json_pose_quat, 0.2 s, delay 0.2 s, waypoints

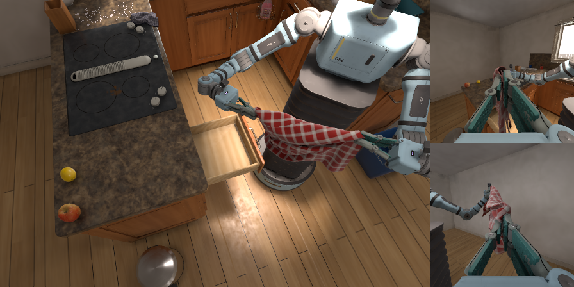R 446 -251 1268, 24 96 15, 97 -24 0, 3. L 464 75 1375, 4 -100 6, -100 -4 0, 3. Camera 923 -159 1970, -39 -20 -90, -45 89 0
{"right": {"position": [0.446, -0.251, 1.268], "rotation": [0.464, -0.514, -0.403, -0.598], "gripper": 0.003}, "left": {"position": [0.464, 0.075, 1.375], "rotation": [0.502, 0.495, -0.476, 0.526], "gripper": 0.003}}

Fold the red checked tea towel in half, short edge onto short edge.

{"right": {"position": [0.445, -0.259, 1.271], "rotation": [0.419, -0.574, -0.451, -0.540], "gripper": 0.006}, "left": {"position": [0.462, 0.089, 1.326], "rotation": [0.501, 0.496, -0.479, 0.522], "gripper": 0.000}}
